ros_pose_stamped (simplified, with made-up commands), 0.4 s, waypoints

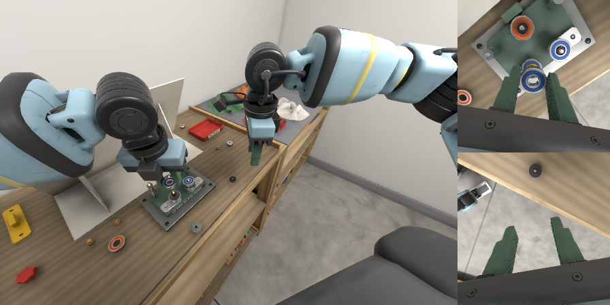R 481 -195 1003, 0 -1 -100, 95 -32 0, 42. L 484 23 983, 17 -5 -98, -32 -95 -1, 31. Base. Camera 203 -28 1290, 71 -25 -66, -33 -94 0
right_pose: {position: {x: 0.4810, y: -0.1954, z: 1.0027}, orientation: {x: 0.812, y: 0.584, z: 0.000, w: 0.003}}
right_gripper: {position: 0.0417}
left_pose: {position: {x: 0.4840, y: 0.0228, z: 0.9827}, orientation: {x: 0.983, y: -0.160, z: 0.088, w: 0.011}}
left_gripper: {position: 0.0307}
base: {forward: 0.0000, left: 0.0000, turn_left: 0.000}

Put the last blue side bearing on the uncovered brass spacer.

right_pose: {position: {x: 0.4810, y: -0.1955, z: 1.0027}, orientation: {x: 0.812, y: 0.584, z: 0.000, w: 0.003}}
left_pose: {position: {x: 0.4843, y: 0.0236, z: 0.9674}, orientation: {x: 0.983, y: -0.161, z: 0.088, w: 0.011}}
left_gripper: {position: 0.0009}
base: {forward: 0.0000, left: 0.0001, turn_left: 0.000}
